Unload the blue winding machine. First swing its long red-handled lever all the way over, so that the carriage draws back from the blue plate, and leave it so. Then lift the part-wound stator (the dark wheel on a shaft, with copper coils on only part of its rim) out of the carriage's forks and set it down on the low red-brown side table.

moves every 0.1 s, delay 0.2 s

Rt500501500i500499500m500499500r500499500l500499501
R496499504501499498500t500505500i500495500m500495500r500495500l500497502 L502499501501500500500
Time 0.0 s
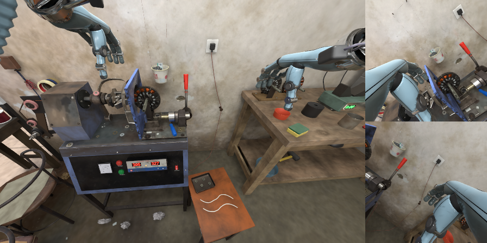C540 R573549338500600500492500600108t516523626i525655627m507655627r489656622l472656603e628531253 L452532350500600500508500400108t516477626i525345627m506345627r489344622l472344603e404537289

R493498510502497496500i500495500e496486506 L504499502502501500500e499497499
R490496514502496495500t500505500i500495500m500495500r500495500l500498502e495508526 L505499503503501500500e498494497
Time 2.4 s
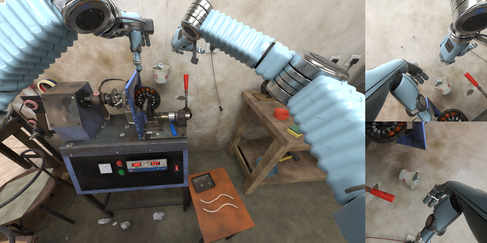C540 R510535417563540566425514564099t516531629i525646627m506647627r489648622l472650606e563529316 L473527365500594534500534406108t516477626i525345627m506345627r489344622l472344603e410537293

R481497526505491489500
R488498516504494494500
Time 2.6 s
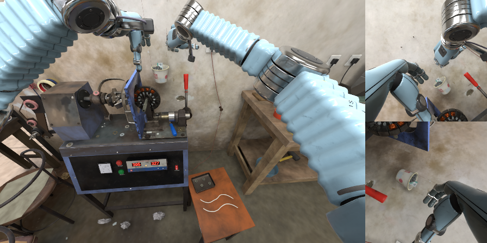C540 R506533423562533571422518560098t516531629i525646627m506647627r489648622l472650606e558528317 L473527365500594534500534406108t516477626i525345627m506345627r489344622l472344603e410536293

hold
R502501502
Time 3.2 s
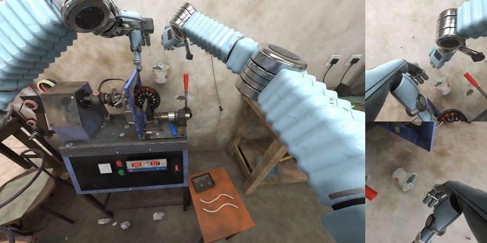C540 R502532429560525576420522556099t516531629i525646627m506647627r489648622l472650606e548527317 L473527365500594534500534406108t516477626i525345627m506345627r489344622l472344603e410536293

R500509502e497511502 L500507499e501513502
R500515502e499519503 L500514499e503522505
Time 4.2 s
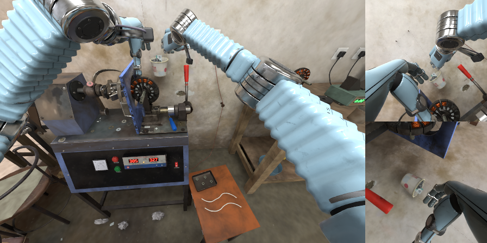C540 R502536426560525576420522556099t516531629i525646627m506647627r489648622l472650606e549531316 L473530361500594534500534406108t516477626i525345627m506345627r489344622l472344603e412542294

R500518500e503523505 L501518499e502521506
R500519499e503524505 L500519499e501523506
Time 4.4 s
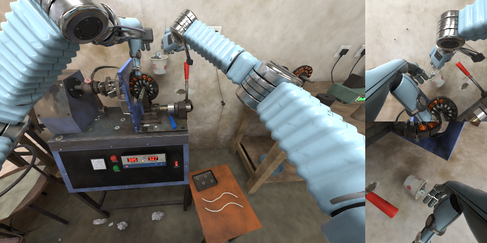C540 R502536425560525576420522556099t516531629i525646627m506647627r489648622l472650606e550533316 L473530360500594534500534406108t516477626i525345627m506345627r489344622l472344603e412543294

R500519500500500500500e503524505 L500519500e502523506
R500518500e503522505 L500518500e502521506
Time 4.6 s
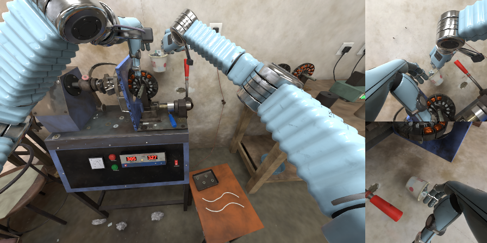C540 R502536424560525576420522556099t516531629i525646627m506647627r489648622l472650606e551533316 L473530359500594534500534406108t516477626i525345627m506345627r489344622l472344603e413544294

R501519499e503523505 L500518499e501521506
R500517499e503522505 L501518499e502521506
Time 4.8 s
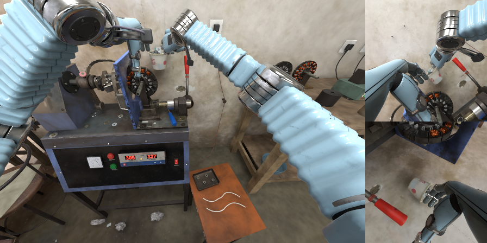C540 R502536422560526576420522556099t516531629i525646627m506647627r489648622l472650606e552536316 L473530357500594534500534406108t516477626i525345627m506345627r489344622l472344603e413546294

R500516500e502520505 L500517500e502519507
R500517500e502522506 L500517500e502521507
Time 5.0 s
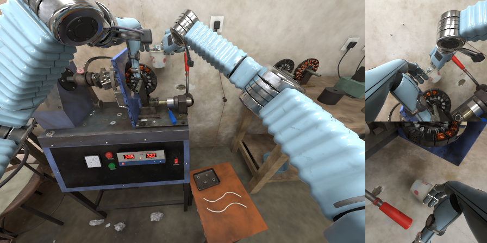C540 R502536421560526576420522556098t516531629i525646627m506647627r489648622l472650606e553537316 L473530356500594534500534406108t516477626i525345627m506345627r489344622l472344603e414547294

R501518500e503524506 L500518499e502522508
R500518499e503525506 L501519499e503523509
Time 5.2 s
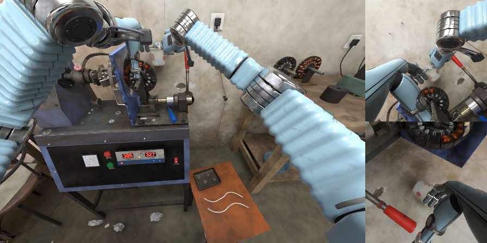C540 R502536419560526576420522556099t516531629i525646627m506647627r489648622l472650606e554538315 L473530354500594534500534406108t516477626i525345627m506345627r489344622l472344603e414547294

R500517499e503526507 L501518499e504523509
R500514498e502524507 L500514499e505521510
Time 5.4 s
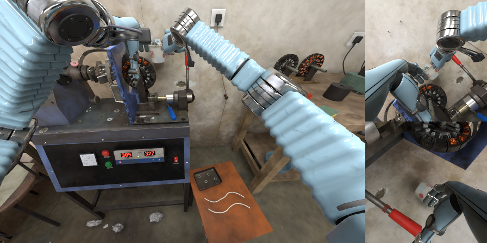C540 R503535418560526576420522556098t516531629i525646627m506647627r489648622l472650606e554537315 L473529353500594534500534406108t516477626i525345627m506345627r489344622l472344603e415546293

R500508498e501519506 L500509498e505516510
Re500510503 Le504509506
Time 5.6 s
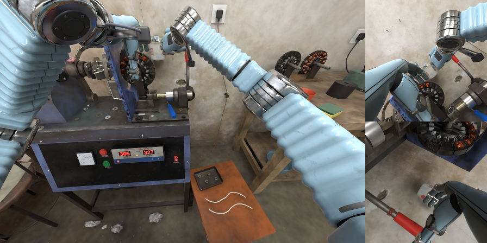C540 R503534416560526576420522556098t516531629i525646627m506647627r489648622l472650606e555538314 L474528351500594534500534406108t516477626i525345627m506345627r489344622l472344603e416547293

hold
R500499498
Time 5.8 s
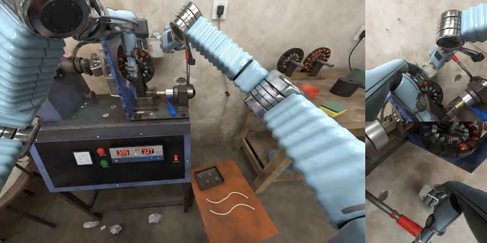C540 R503532414560525576420522556098t516531629i525646627m506647627r489648622l472650606e555539314 L474526349500594534500534406108t516477626i525345627m506345627r489344622l472344603e417547294

L500502499500500500500
R500502501500500500500
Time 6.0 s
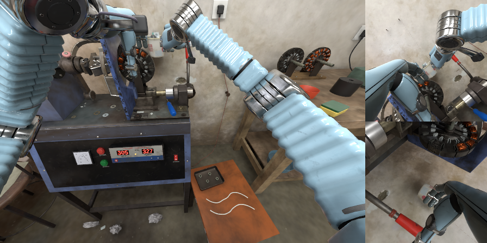C540 R503531414560525576420522556099t516531629i525646627m506647627r489648622l472650606e555539314 L474526349500594534500534406108t516477626i525345627m506345627r489344622l472344603e417547295

Ri500498500m500498500r500498500l500498500
R504502504t500509499i500488500m500488500r500488500l500488500 L491500493e489498493
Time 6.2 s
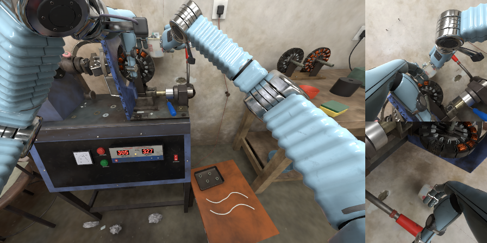C540 R503532414560525576420522556099t516531629i525646627m506647627r489648622l472650606e555539314 L474526349500594534500534406108t516477626i525345627m506345627r489344622l472344603e417547294

R509504511t500512499i500488500m500488500r500488500l500488500 L477501484e469493479
R511505517i500488500m500488500r500488500l500489499 L465502478e453488463
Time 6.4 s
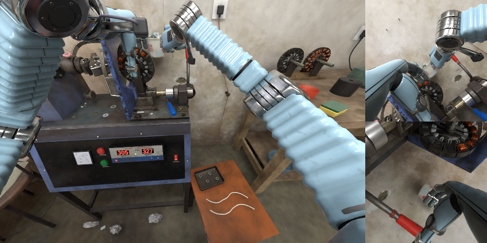C540 R503532415560525576420522556092t516533629i525642627m506643627r489644622l472645607e555539314 L472526348500594534500534406108t516477626i525345627m506345627r489344622l472344603e415547293

R512505518i500490500m500490500r500489500l500491499 L460502475e448488452
R512506517i500495500m500495500r500495500l500496500 L458502473e456497451
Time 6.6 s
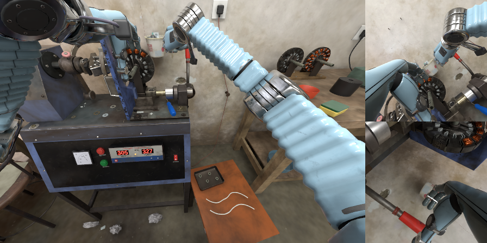C540 R505533417560525576420522556078t516541628i525635627m506635627r489636622l472637607e555539314 L467527344500594535500535406108t516477626i525345627m506345627r489344622l472344603e411546290

R512506516t500503498i500494500m500493500r500493500l500494500 L457502472
R508504512t500507500i500488500m500488500r500488500l500488500 L457502472
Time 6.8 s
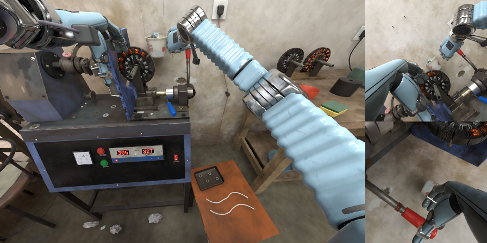C540 R508534422560526576420522556070t516542628i525628627m506629627r489630622l472631606e555539314 L458527339500594535500535406108t516477626i525345627m506345627r489344622l472344603e400543280

R504501505t500512500i500488500m500488500r500488500 L458501472
R502500501t500512500i500488500m500488500r500488500l500488500 L458502472e486526464
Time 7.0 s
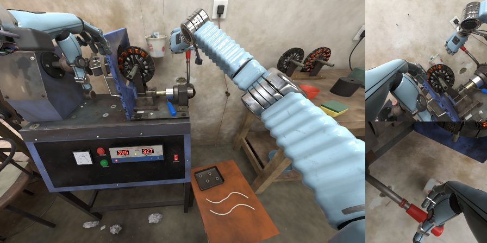C540 R511536425560526576420522556062t516545628i525623627m506623627r489624622l472626606e553538314 L447528331500594535499535406108t516477626i525345627m506345627r489344622l472344603e389546264

R503500501t500512499i500488500m500488500r500488500l500488500 L458503472
R502501502t500512499i500488500m500488500r500488500l500488500 L457505472e494529468
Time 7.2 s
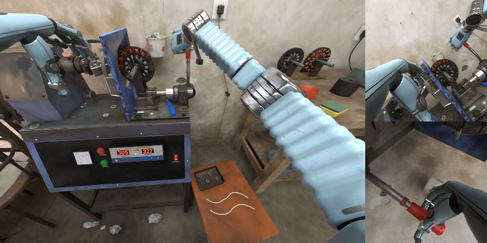C540 R511536426560525576420522556049t516551628i525616627m506617627r489617622l472620606e553538314 L440528326500594535499535406108t516477626i525345627m506345627r489344622l472344603e387548259

R501500502t500512499i500490500m500490500r500498500l500495500 L456505471e495526467
R503500501t500510501i500500499m500502500r500503500l500495500 L456504471e497522466
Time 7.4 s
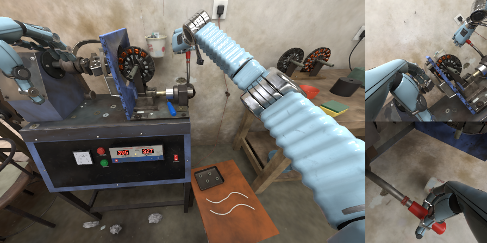C540 R511536426560525576420522556030t516560627i525607628m506608627r489609623l472609606e553538314 L429529319501594535499535406108t516477626i525345627m506345627r489344622l472344603e385559249

R504500501t500508501i500498499m500499499r500499500l500495500 L459503473e499520470
R504500501t500507498i499493498m500496498r500498500 L463503476e499515472
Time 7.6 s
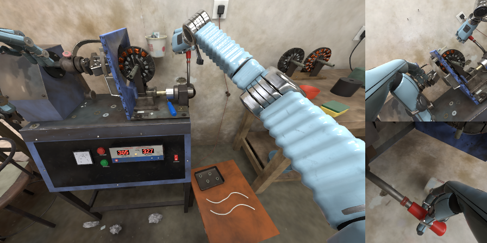C540 R511536427560525576420522556023t516566628i525605628m506606628r489610623l472607606e553538314 L419530312501594535499535406108t516477626i525345627m506345627r489344622l472344603e384565242

Rt500511496i498486497m500490497r500497499l501498500 L468503479e499510475
Rt500511496r500497499l501498500 L479501485e500506485
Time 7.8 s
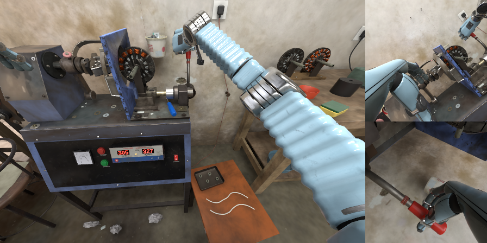C540 R512536427560525576420522556018t517570628i525604627m506606627r489609623l472605606e553538314 L411531307501594535499535406108t516477626i525345627m506345627r489344622l472344603e384568236

R503499499t501517495i498484496m499487498l501498500 L492500494e500502494
R503499498t501516496i499485497r500498500
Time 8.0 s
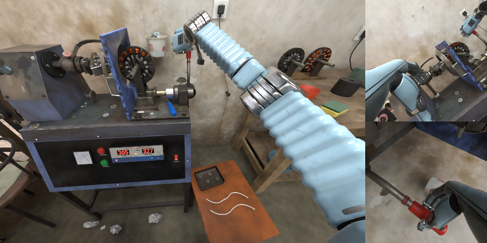C540 R512536427560525576420522555015t516571627i524601627m507603626r489608622l472605606e553538314 L407531304501594535499535406108t516477626i525345627m506345627r489344622l472344603e384569233

Rt501515496r500498500
Rt501517495i498485496r500497500
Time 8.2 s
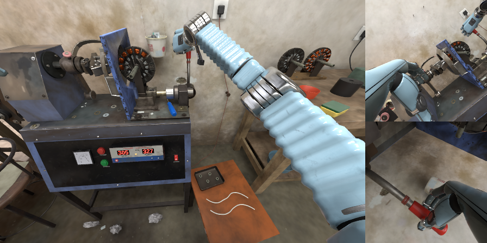C540 R512536427560525576420522555013t516572628i525600627m506602628r489607622l472605606e553538314 L406531303500594535499535406108t516477626i525345627m506345627r489344622l472344603e384570231

hold
R501499499t501516495i497486495 L500499498
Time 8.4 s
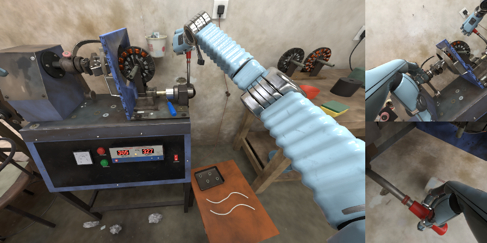C540 R512536427560525576420522555012t516572628i526599628m506602628r489607622l472605606e553538314 L406531303500594534499534406108t516477626i525345627m506345627r489344622l472344603e384570231

Ri497487495 L500499497
hold
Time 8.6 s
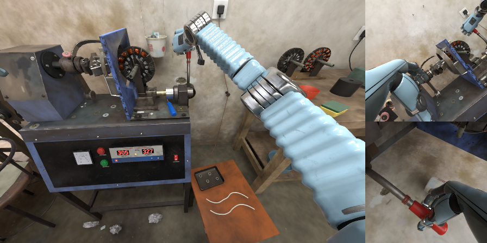C540 R512536427560525576420522555012t516572628i526599628m506602628r489607622l472605606e553538314 L406531303500594534499534406108t516477626i525345627m506345627r489344622l472344603e384570231

R501499498
hold
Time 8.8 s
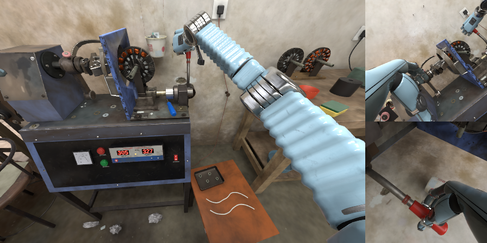C540 R512536427560525576420522555012t516572628i525599628m506602628r489607622l472605606e553538314 L406531303500594534500534406108t516477626i525345627m506345627r489344622l472344603e384570231

L501499499
R503498499500501503500
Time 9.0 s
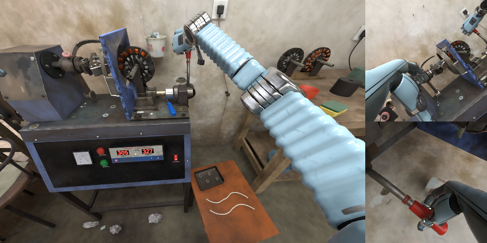C540 R512536427559525577420522555012t516572628i525599628m506602628r489607622l472605606e553538314 L406531303500594534500534406108t516477626i525345627m506345627r489344622l472344603e384570231

R510498499500501507500
R518498500499501511500
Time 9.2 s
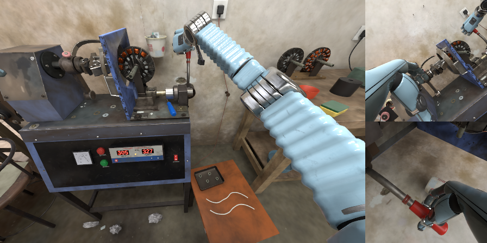C540 R512537427559525577420522555011t516572628i525599628m506601628r489607622l472606606e553538314 L406531303500594534500534406108t516477626i525345627m506345627r489344622l472344603e384570231

R524500500499501515500 L501499499
R528501501499501518500
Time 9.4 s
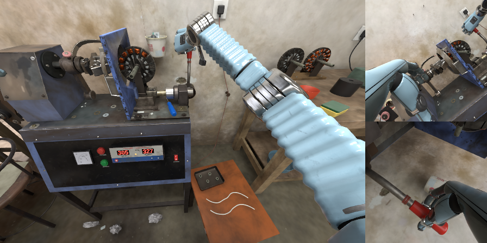C540 R515537427557530576418517555011t516572628i525599628m506601628r489607622l472606606e557539314 L406531303500594534500534406108t516477626i525345627m506345627r489344622l472344603e384569231

R529503501498501519500
R529504501498501518500
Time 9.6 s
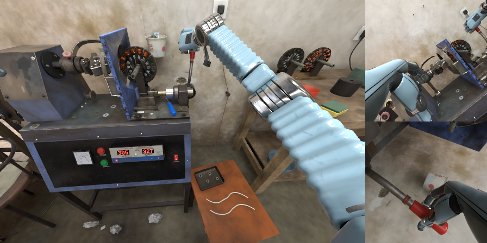C540 R519537428555535576417510555011t516572628i525599628m506601628r489607622l471606606e559541314 L406531303500594534500534406108t516477626i525345627m506345627r489344622l472344603e384570231

R529506501499501518500
R529508500499501519500
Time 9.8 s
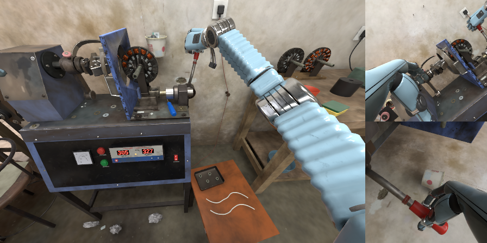C540 R525539428550543576416500555011t516572628i525599628m506601628r489607622l471606606e564543313 L406531303500594534500534406108t516477626i525345627m506345627r489344622l472344603e384570231

R529510500499501519500
R527511500498501519500
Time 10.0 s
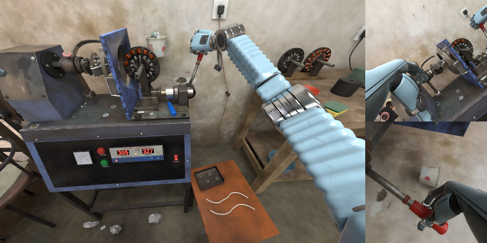C540 R532541429542551575417487555011t516572628i525599628m506601628r489607622l471606606e571548311 L406531303500594534500534406108t516477626i525345627m506345627r489344622l472344603e384570231

R525513500498501519500
R525514500499501519500
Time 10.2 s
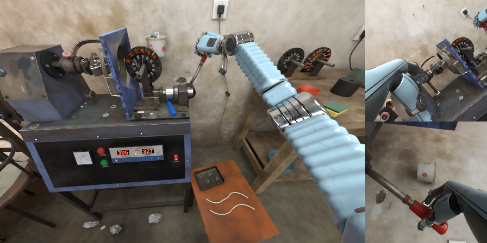C540 R536544429537555575419479555011t516573628i525599628m506601628r489607622l471606606e573550311 L406531303500594534500534406108t516477626i525345627m506345627r489344622l472344603e384570231

R524516500499501518500
R522516499498501517500
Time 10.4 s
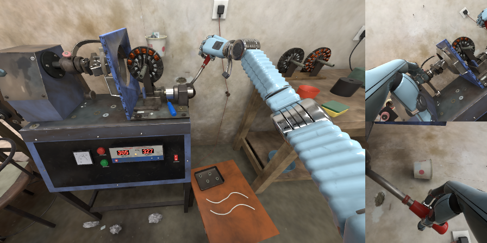C540 R540547429529560574422470555011t516573628i525599628m506601628r489607622l471606606e575553309 L406531303500594534500534406108t516477626i525345627m506345627r489344622l472344603e384570231

R519513499498501515500
R516511499499501512500t501512497i498489496m500492497r500498500l502499501
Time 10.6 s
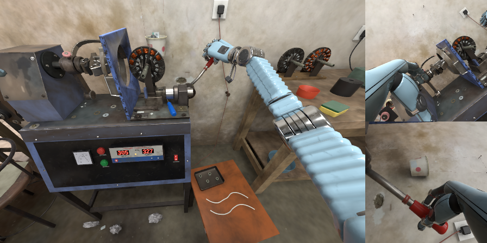C540 R544551430522564574427461556011t516573628i525599628m506601628r489607622l471606606e578557308 L406531303500594534500534406108t516477626i525345627m506345627r489344622l472344603e384570231

R513509499499501511500t501507498i499492497m501493497
R511508498499501509500t501505498i499494497m501494497r500499500
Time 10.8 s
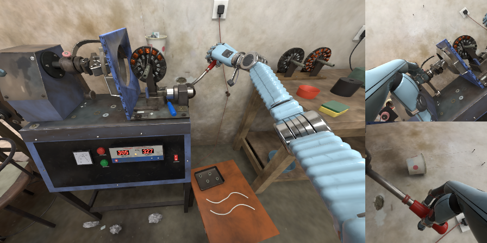C540 R548555430515567573431454556011t516573628i525599628m506601629r489607623l472607606e579561306 L406531303500594534500534406108t516477626i525345627m506345627r489344622l472344603e384570231

R508504498t501503499i499495498m500495498l501500500
R506501498r500499500l501499500
